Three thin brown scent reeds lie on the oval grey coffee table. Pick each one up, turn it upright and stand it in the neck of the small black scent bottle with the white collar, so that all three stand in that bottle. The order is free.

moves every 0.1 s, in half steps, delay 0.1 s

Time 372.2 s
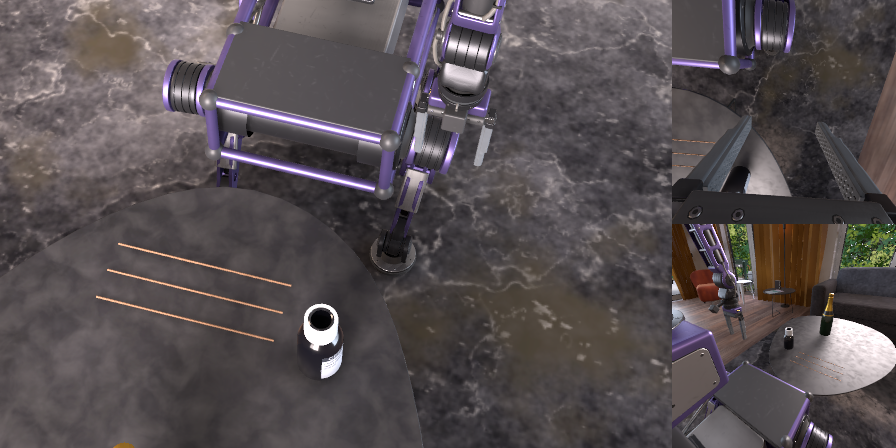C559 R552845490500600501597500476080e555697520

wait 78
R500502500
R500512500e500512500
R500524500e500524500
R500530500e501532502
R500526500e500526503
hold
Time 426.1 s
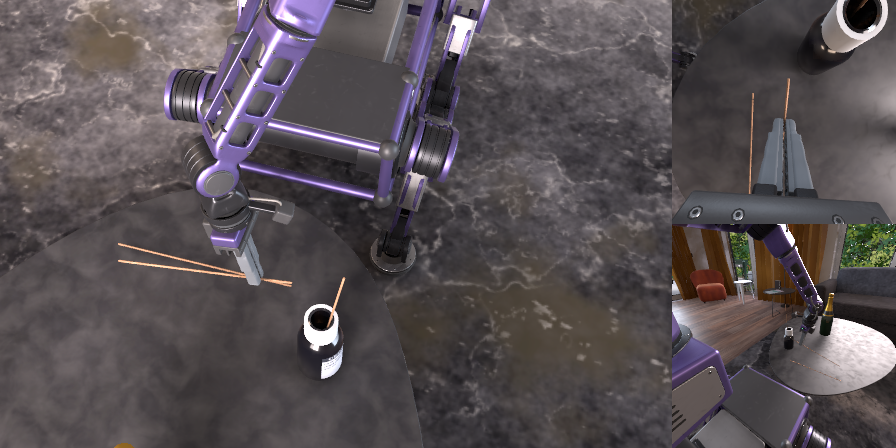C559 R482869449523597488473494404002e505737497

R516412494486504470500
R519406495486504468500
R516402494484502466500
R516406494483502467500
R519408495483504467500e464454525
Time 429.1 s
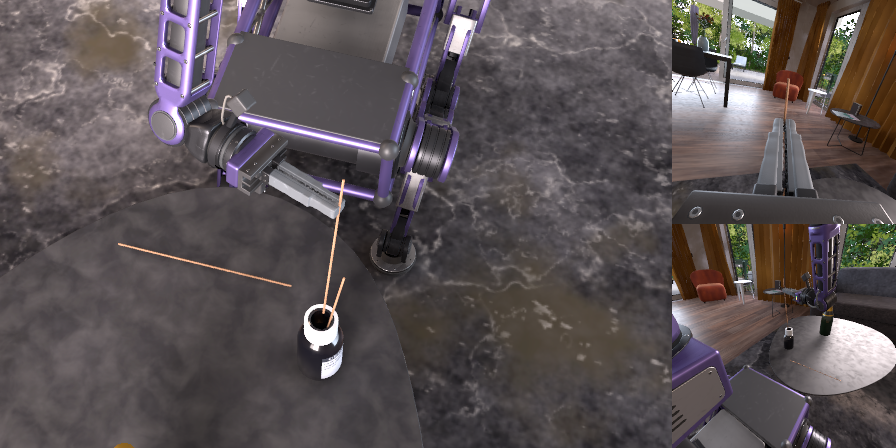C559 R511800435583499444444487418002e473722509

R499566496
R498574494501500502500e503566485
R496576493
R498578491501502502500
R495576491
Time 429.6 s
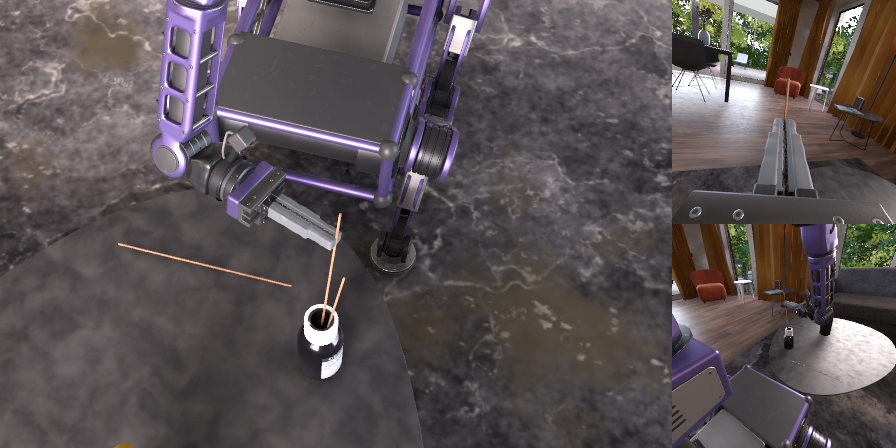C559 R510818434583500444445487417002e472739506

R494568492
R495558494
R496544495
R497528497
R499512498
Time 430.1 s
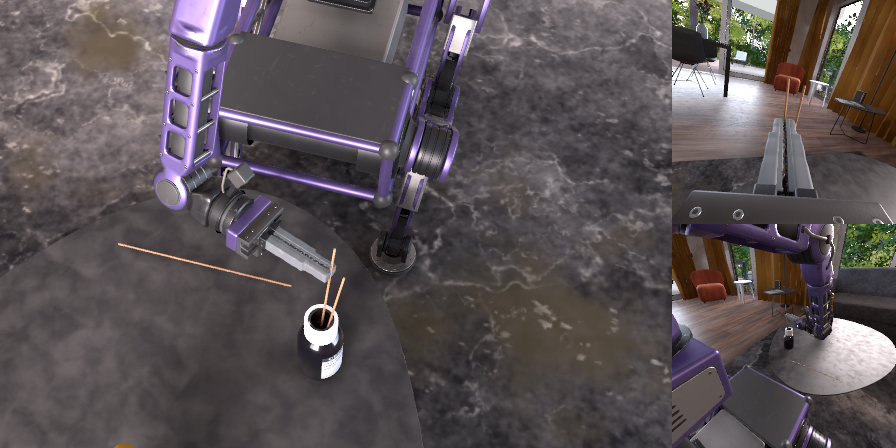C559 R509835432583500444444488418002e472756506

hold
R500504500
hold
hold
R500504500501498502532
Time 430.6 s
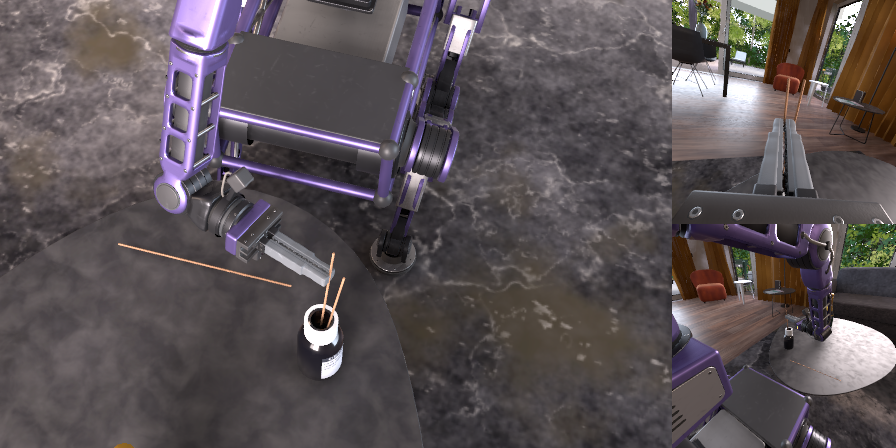C559 R509836431583500444444487418002e472758506

hold
R501500502500500500500
hold
hold
hold
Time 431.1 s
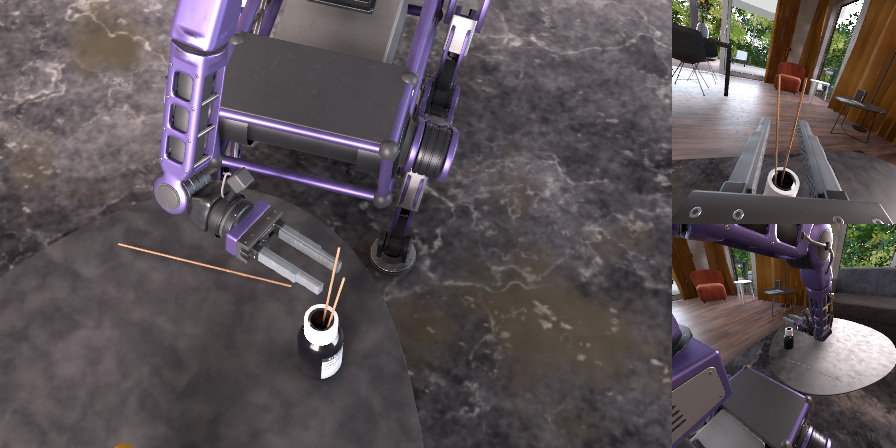C559 R509837432583501444444488418034e472758506

hold
hold
hold
hold
hold
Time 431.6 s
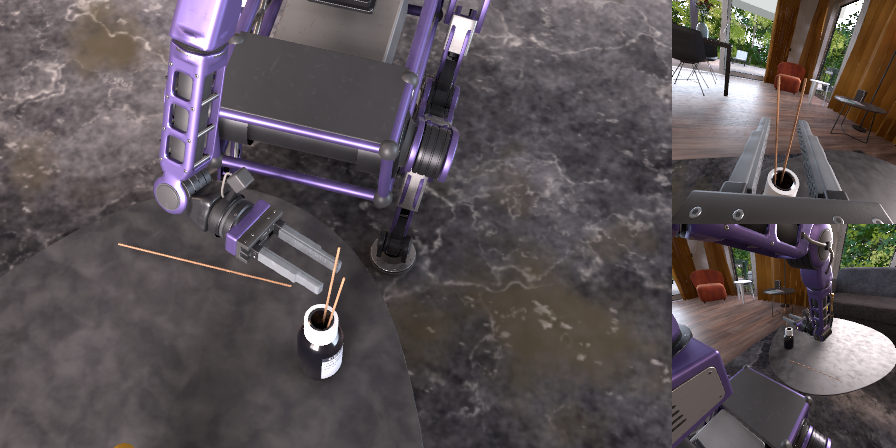C559 R509837432583501444444488418034e472758506

hold
hold
hold
hold
hold
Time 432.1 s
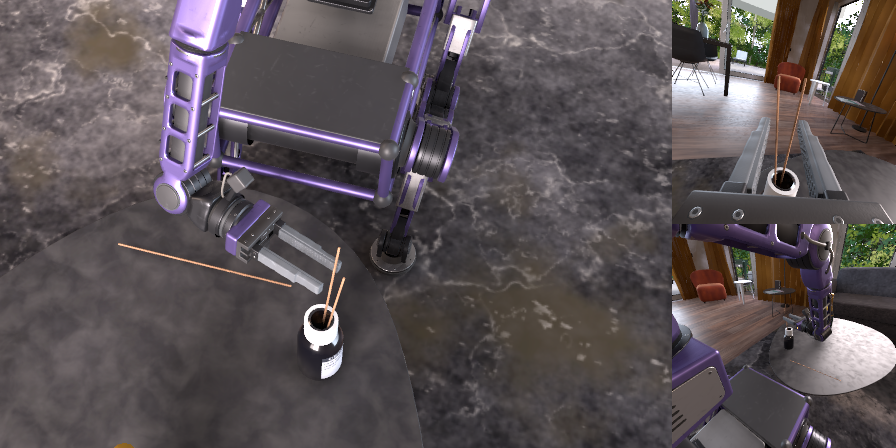C559 R509837432583501444444488418034e472758506

hold
hold
hold
hold
hold
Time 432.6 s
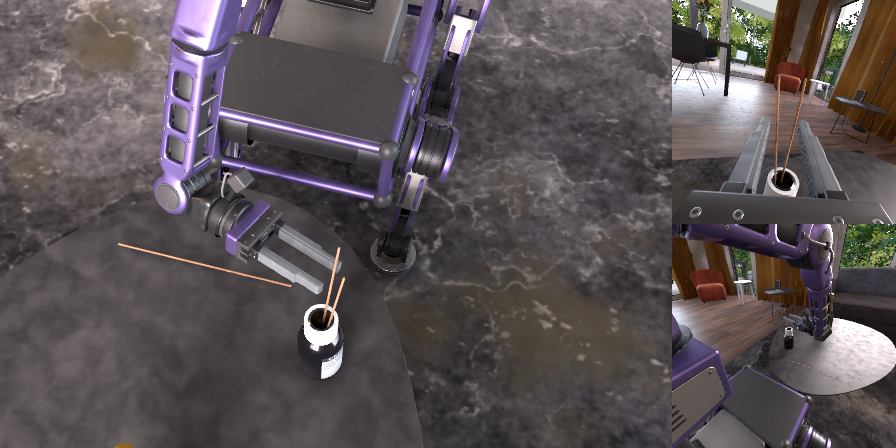C559 R509837432583501444444488418034e472758506

hold
hold
hold
hold
hold
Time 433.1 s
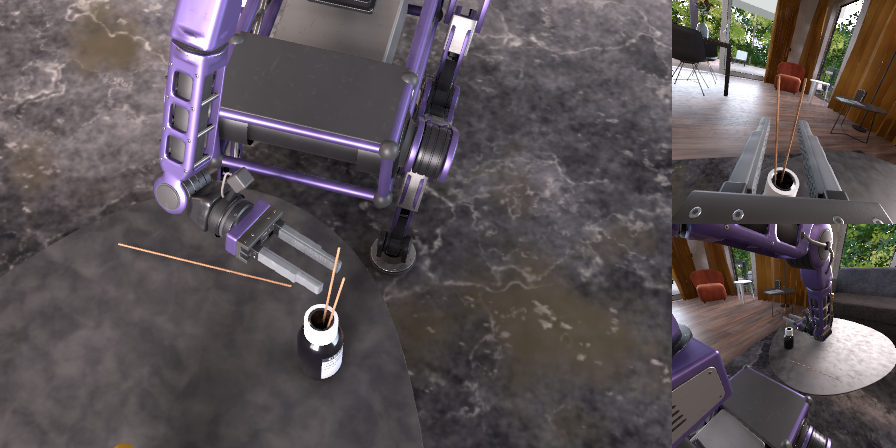C559 R509837432583501444444488418034e472758506

hold
hold
hold
hold
hold
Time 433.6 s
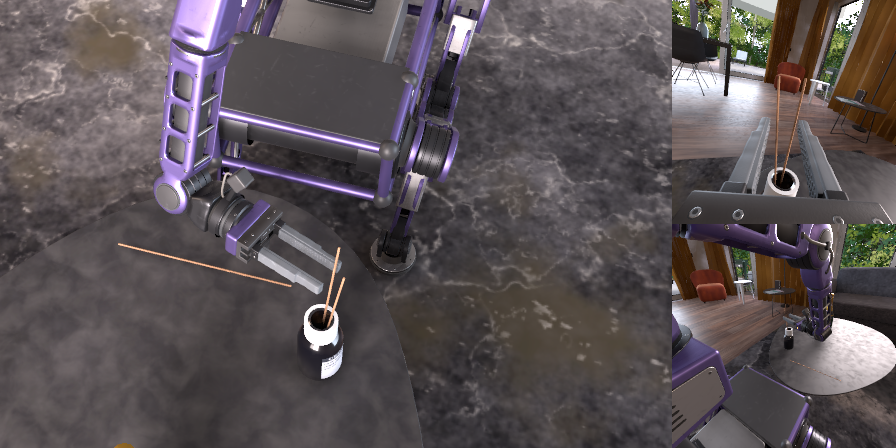C559 R509837432583501444444488418034e472758506

hold
hold
hold
hold
hold
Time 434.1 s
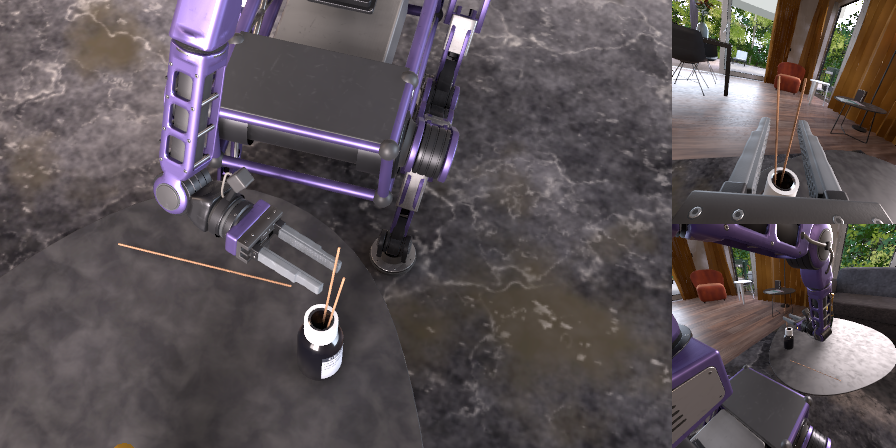C559 R509837432583501444444488418034e472758506

hold
hold
hold
hold
hold
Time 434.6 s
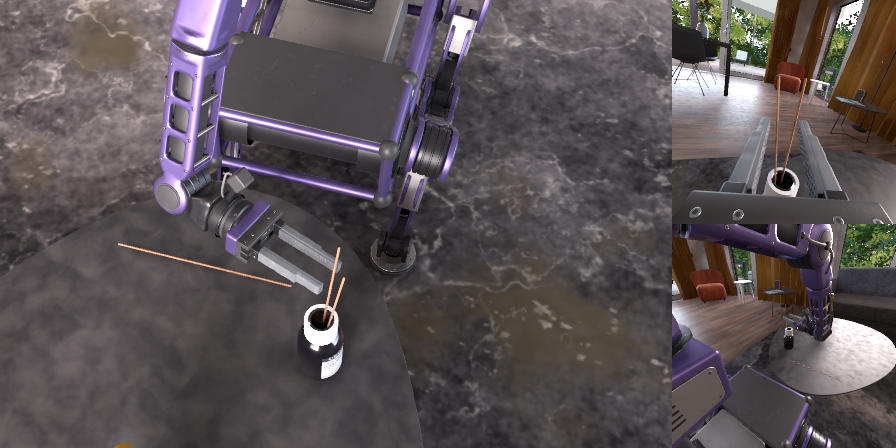C559 R509837432583501444444488418034e472758506

hold
hold
R496502501502500506500
R490504506505498512500
R483508514510498518500e511462491
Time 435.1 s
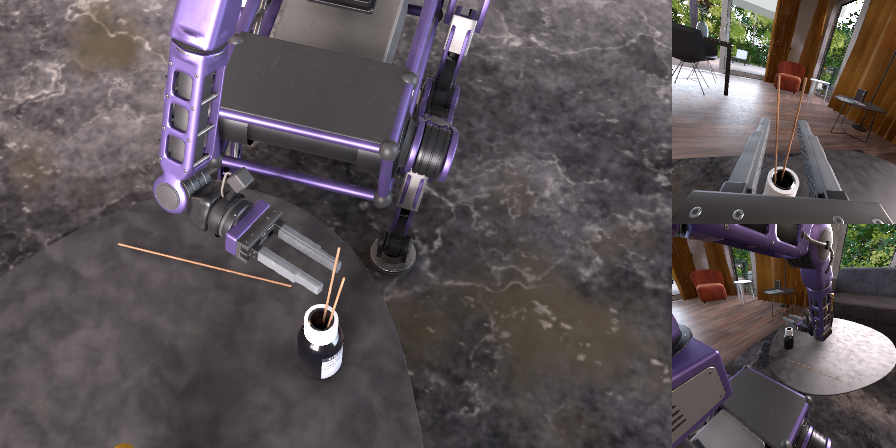C559 R508837432583502444445487418034e472757506

R478514521513498525500e512450490
R474520525514496530500
R471526527517496533500
R473530530518496534500
R473534530518496534500
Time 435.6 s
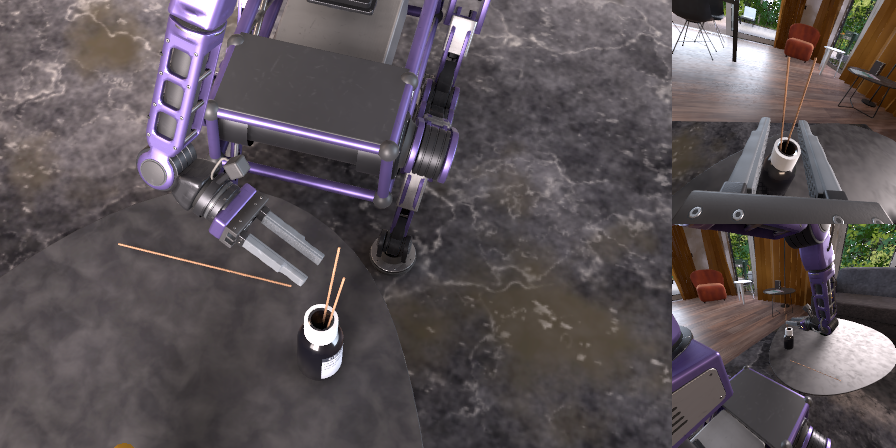C559 R502841438581529448451485414034e475745504

R473538530519494531500
R473540530519494531500
R475544532518496534500
R475544532517496536500e544480487
R476546531518496534500
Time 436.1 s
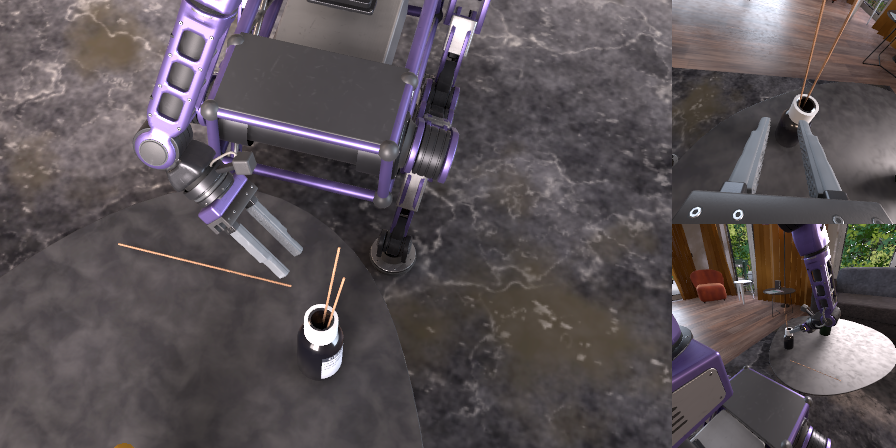C559 R495852446569560459459486410034e482736502

R476548531518496534500
R476550531518496534500
R478548529517496533500
R481548527517496533500
R481548527518496534500
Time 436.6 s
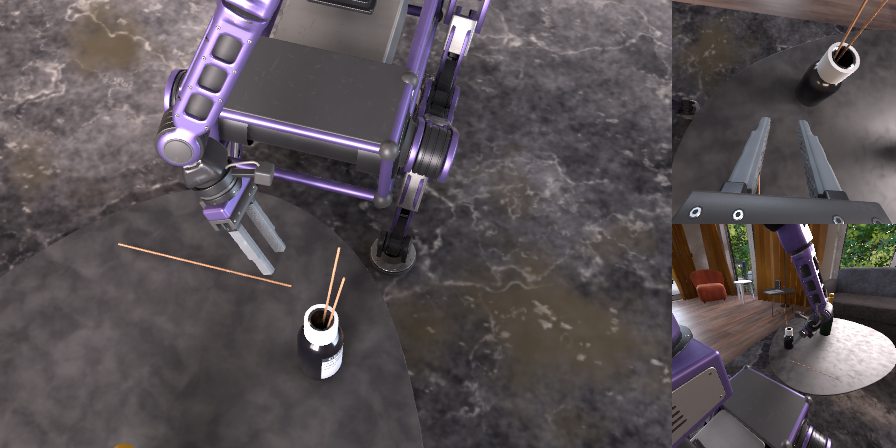C559 R488865455547584474467489406034e494735499

R482548525518496534500
R481546524518496534500e570528490
R481544521518496534500e577538492
R484542519517496533500
R486544514516496531500
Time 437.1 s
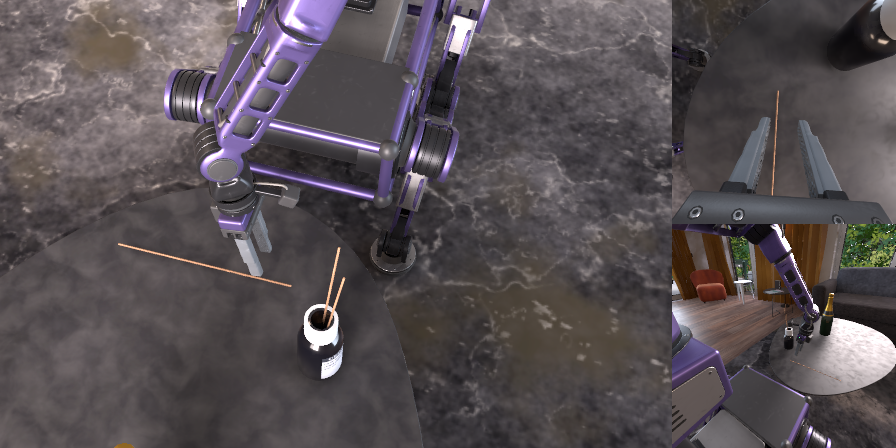C559 R483878462518598491474496404034e511742496

R489546509513496525500
R494554505507498515500
R497558503
R501548502
R502530499
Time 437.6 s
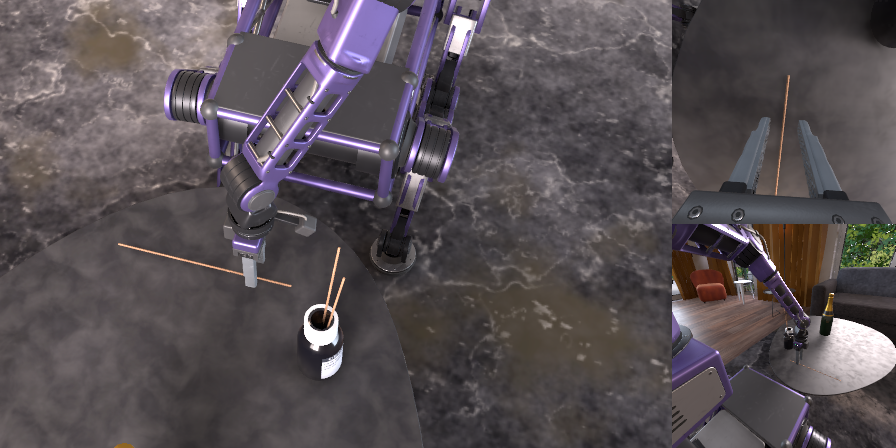C559 R480892464500600501477501403034e521757497

R500514500
R500506500
hold
hold
hold
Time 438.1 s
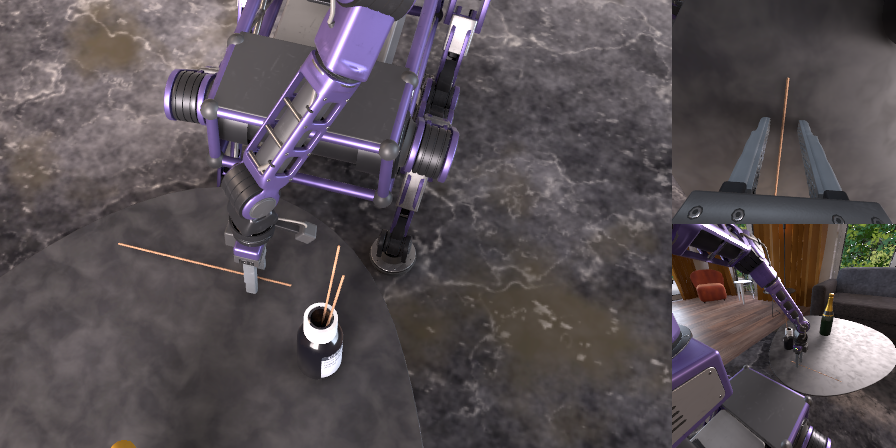C559 R480895464500600501477501403034e520760497

R502504499500500500466
hold
hold
hold
hold
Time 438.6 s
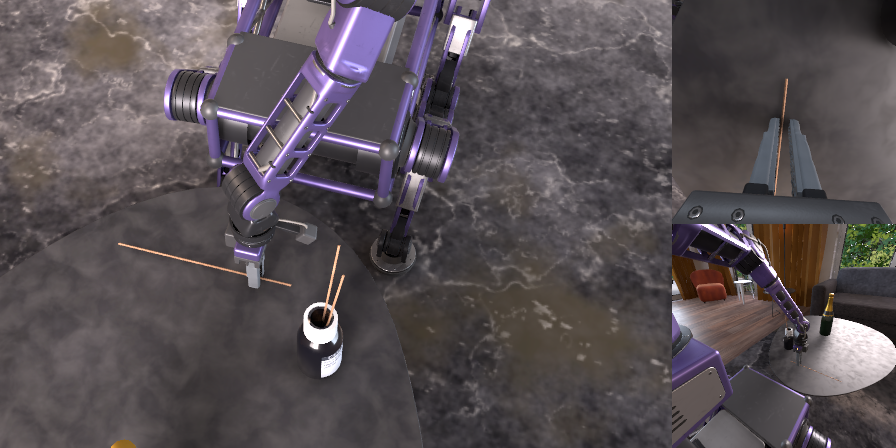C559 R481895464500600501477501403004e520760497

hold
R498502501
R498492501
R500476500
R503452495496502493500e499456496
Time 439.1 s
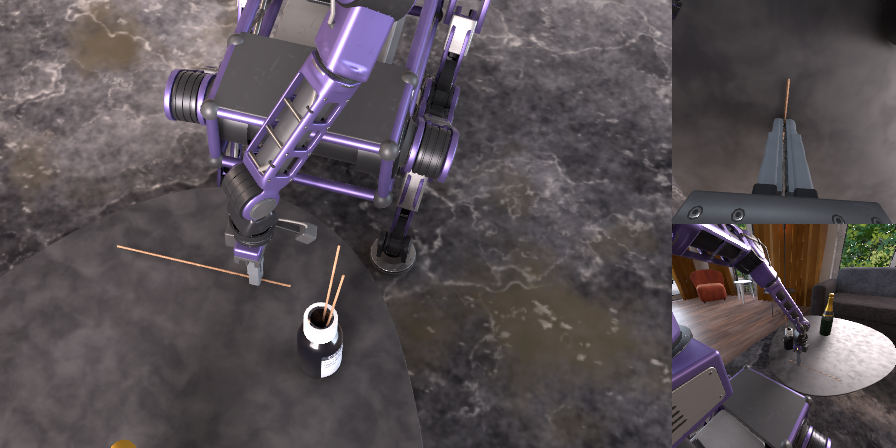C559 R480895464500600501477501403002e520760497

R506436492494504484500
R508426488492506478500
R511424483491508474500
R511438485493506480500
R507458489498502488500
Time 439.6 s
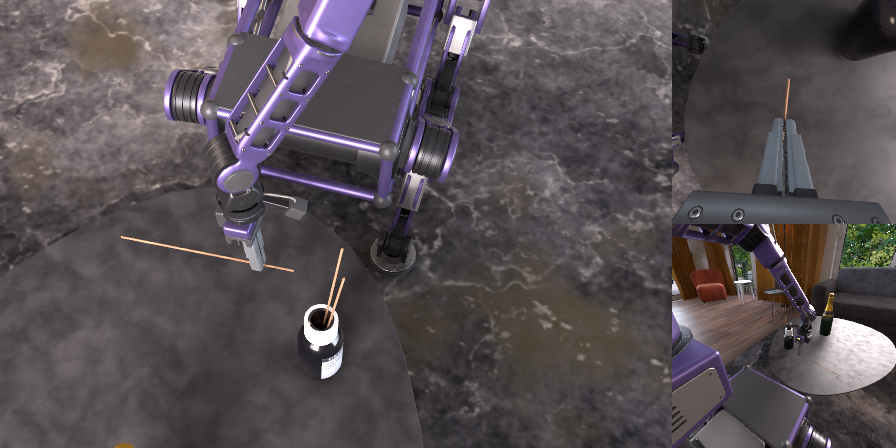C559 R483878461515599494472498404002e514743496

R505478493499500496500
hold
hold
R500500500
hold
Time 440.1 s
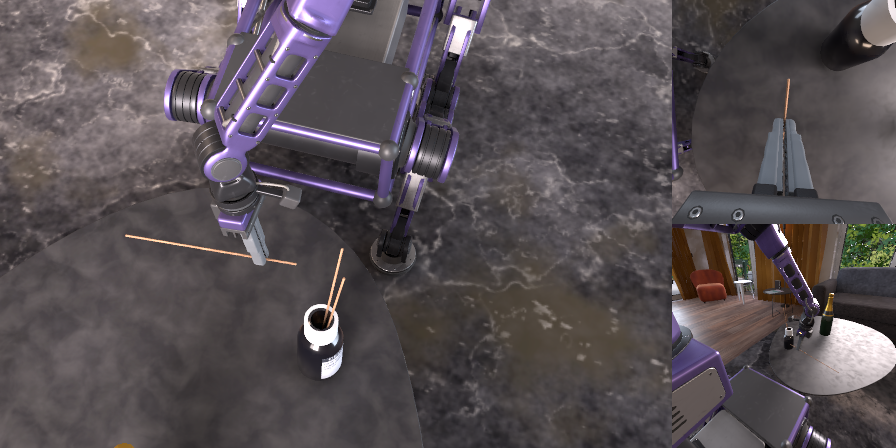C559 R484872459520598492471498404002e512738497

hold
R503486497498502494500
R505470493495502488500
R508448488495504481500e477464507
R511428483492506475500e471454509
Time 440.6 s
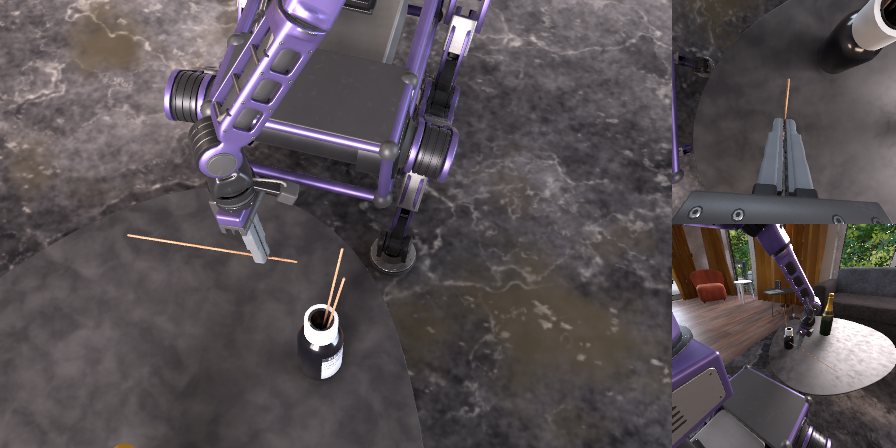C559 R484869459524597490470498405002e510735497

R512412477488508471500e462446514
R517406470489508468500
R520404468489508465500
R520404465487508466500
R519406463487508466500
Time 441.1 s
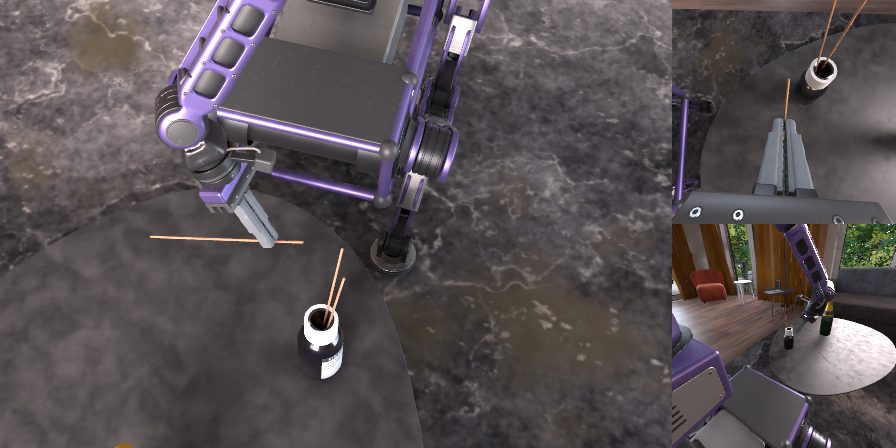C559 R488845452548585479463498407002e500722501

R520410462487508466500
R521414459487508466500e472482513
R521416456487508466500
R522422458487508466500
R518426459487508466500
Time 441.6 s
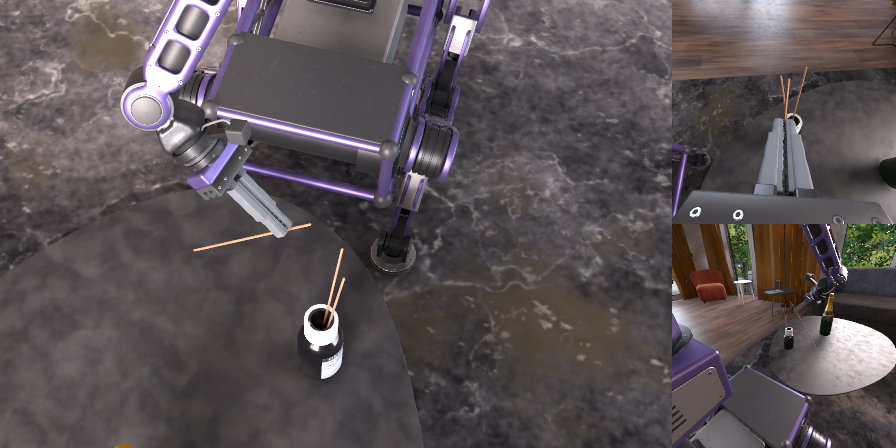C559 R494821441569564465455500411002e491714505

R519432458487508466500
R518440459487508466500
R516448460487510466500
R516454460487510466500
R516462463487508466500e482532494
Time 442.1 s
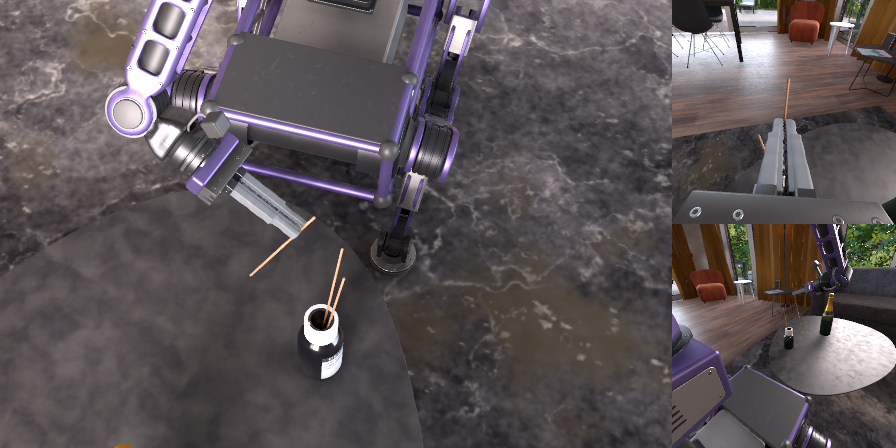C559 R499803429581535453449506414002e483715507

R513470468487508469500
R509480474488508473500
R506488479492506478500
R504496486494504484500
R504498492497502490500
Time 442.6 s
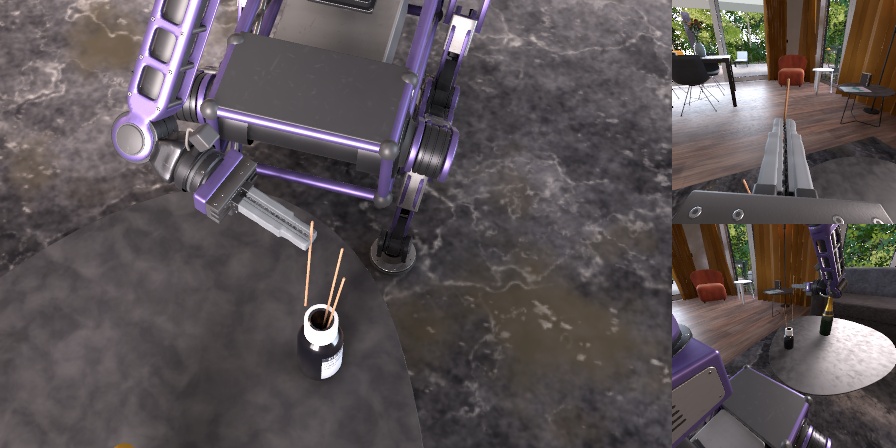C559 R502795421583507445445511417002e479724506

R500500497498502494500
hold
hold
hold
hold
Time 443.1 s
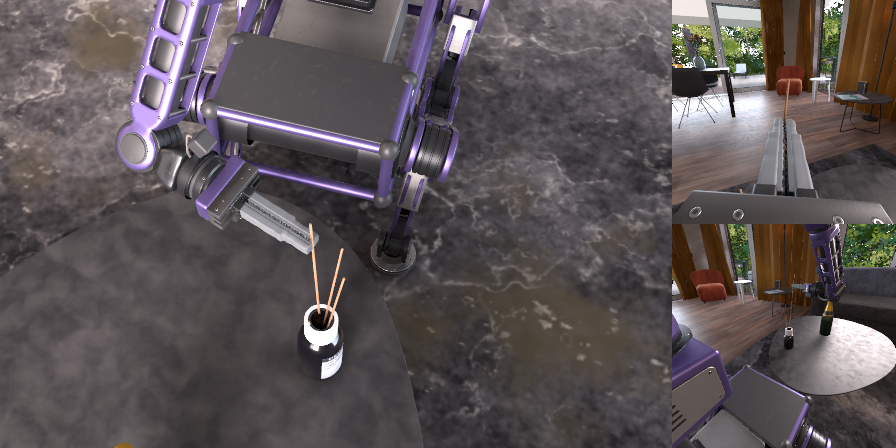C559 R502795420583502444444513418002e477726506

R502514499
R503526500
R503536503
R501542504
R500556506
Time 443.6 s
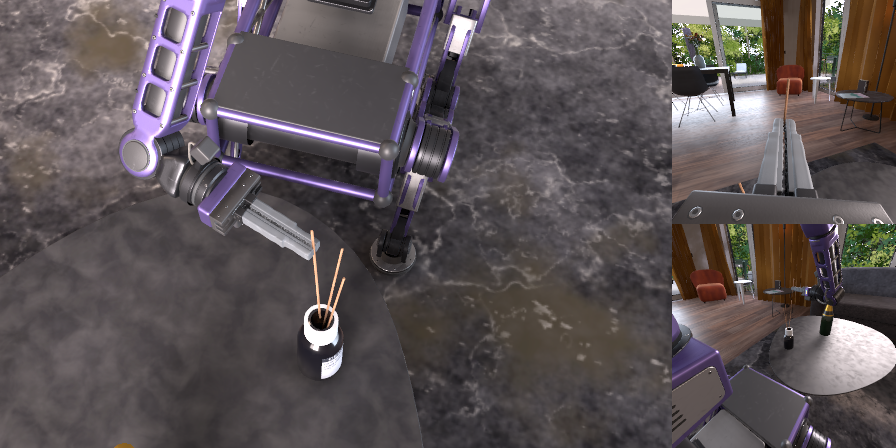C559 R503800420583502444444513418002e477730505

R498566507
R498572507e500560494
R499576508
R502578509
R502576509
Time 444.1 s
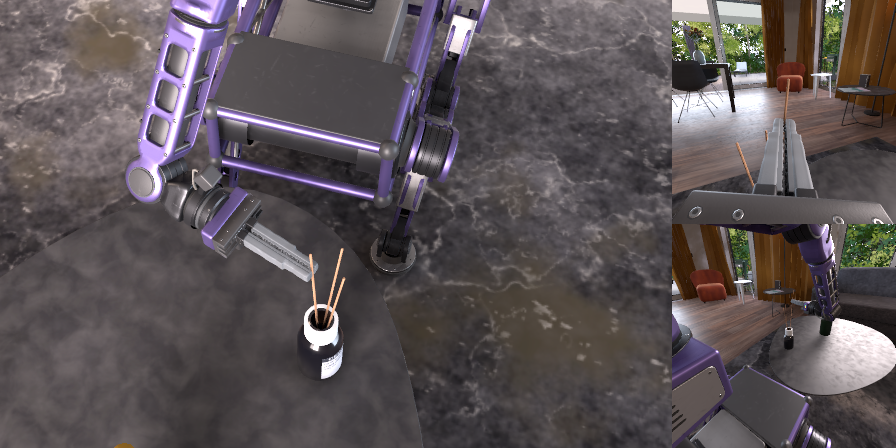C559 R503818422583502444445513418002e476746504

R504568507
R502560506
R501544504
R501528504
R501514502501500502500
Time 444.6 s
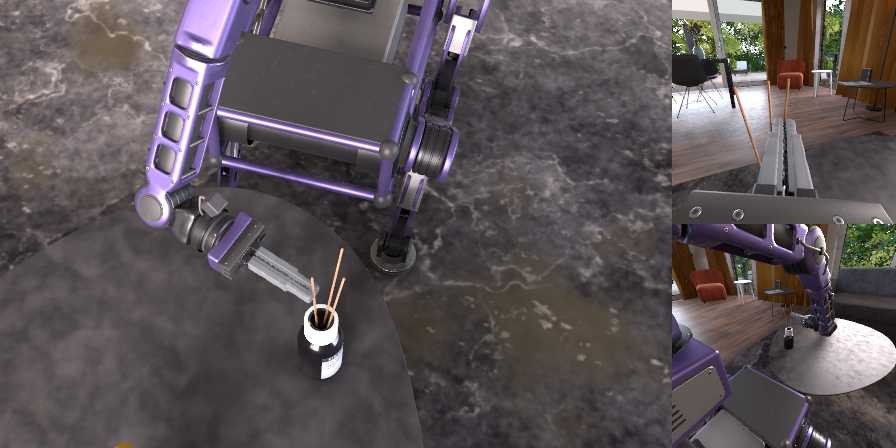C559 R504835424583502444444513418002e475762505

hold
hold
hold
hold
R500506503501500502532
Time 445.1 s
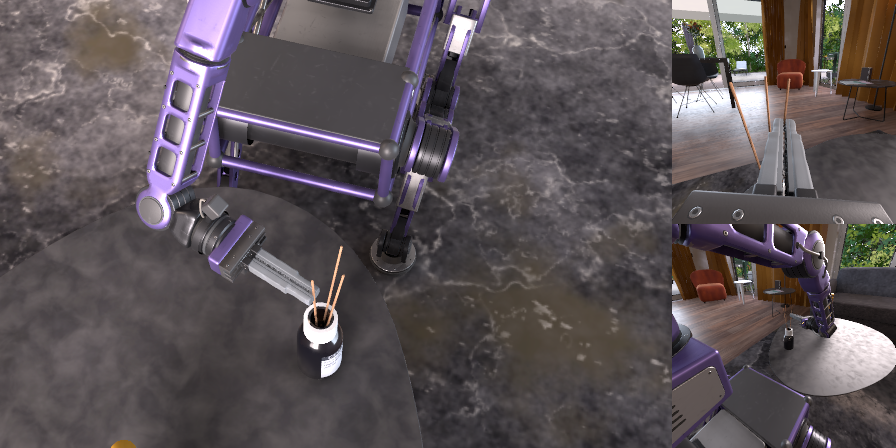C559 R504836424583502444444513418002e475764506

hold
R500504500
R502498499498500501500
R500498500
hold
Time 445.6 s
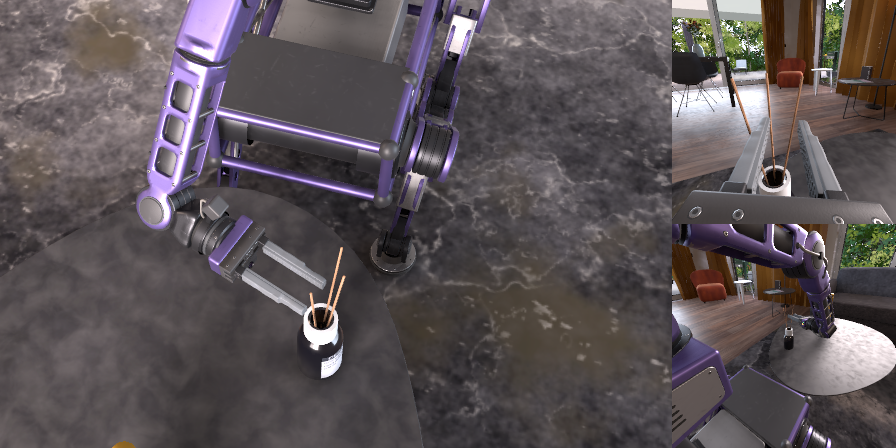C559 R504837424583503444444513418034e475764506

R496500501
R486500509
R473498518
R455492530e480490507
R443488540500500500540e472484510
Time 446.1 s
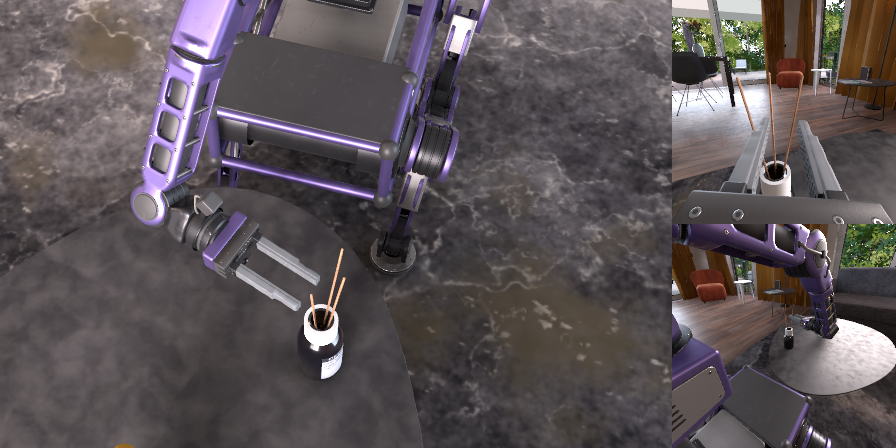C559 R501837426583502444444512418034e473763506

R434480545500500500540e469476513
R435474544500500500540
R444472539500498500532
R458474530
R473480520
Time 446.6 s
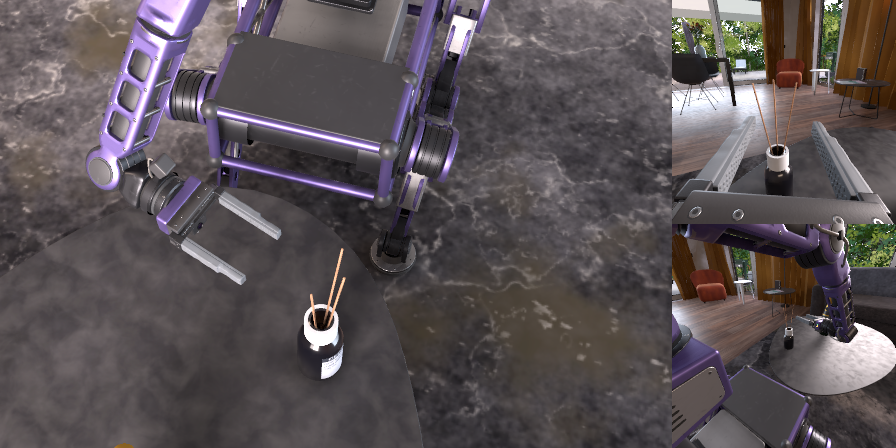C559 R484831438583503444444512418077e465756510

R483488511
hold
R498498501
hold
hold
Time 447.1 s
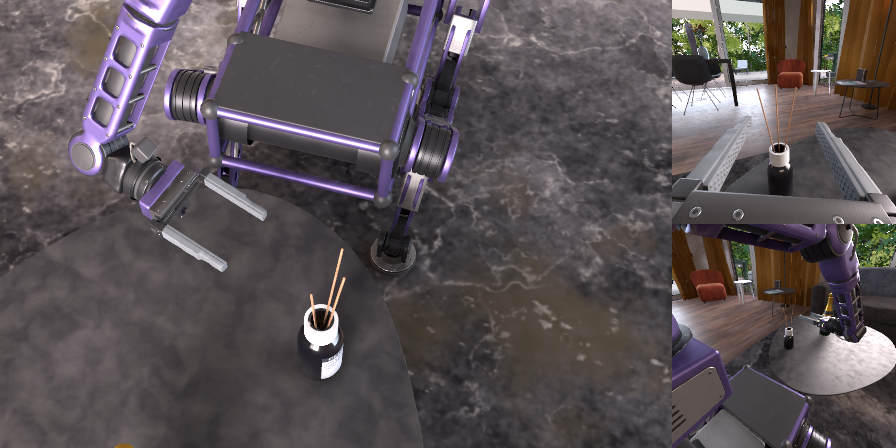C559 R480828441583503444445512418080e463754511

hold
hold
hold
hold
hold
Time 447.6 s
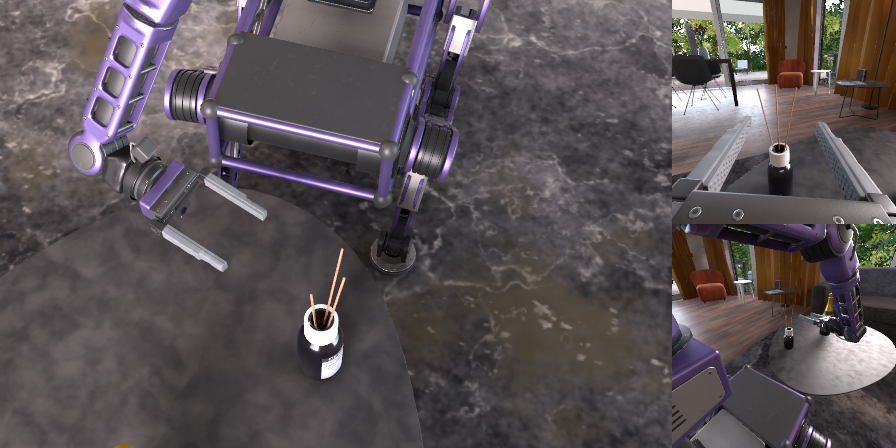C559 R480828441583503445445512418080e463754511

hold
hold
hold
hold
hold
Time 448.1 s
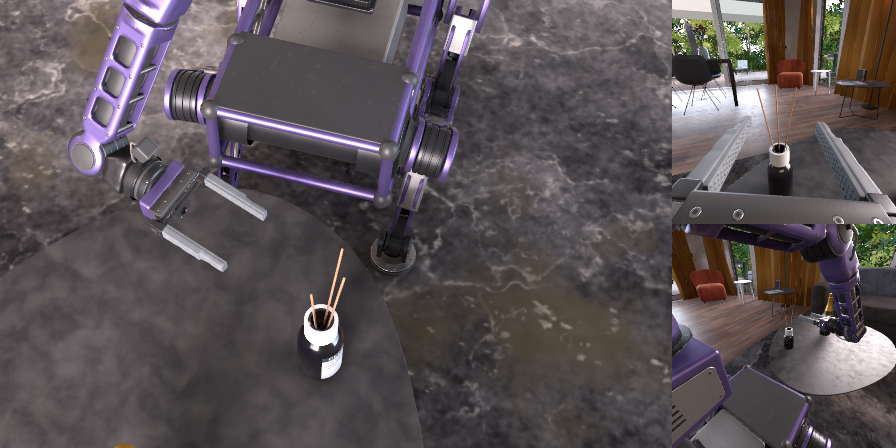C559 R480828441583503445445512418080e463754511

hold
hold
hold
hold
hold
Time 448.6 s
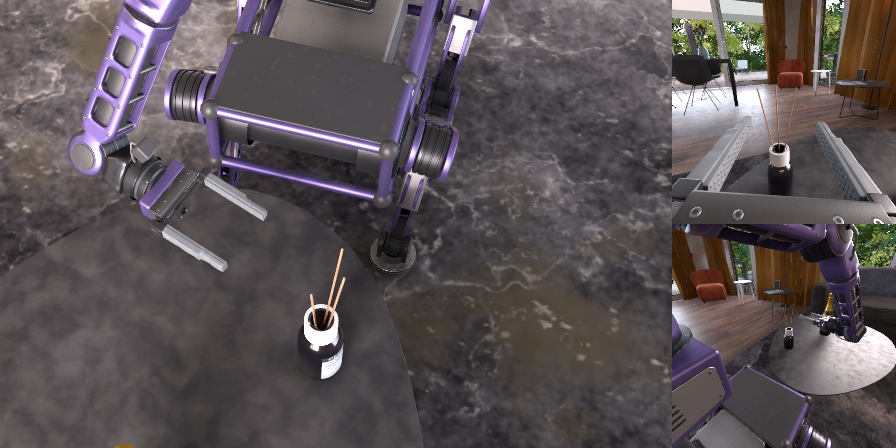C559 R480828441583503445445512418080e463754511

hold
hold
hold
hold
hold
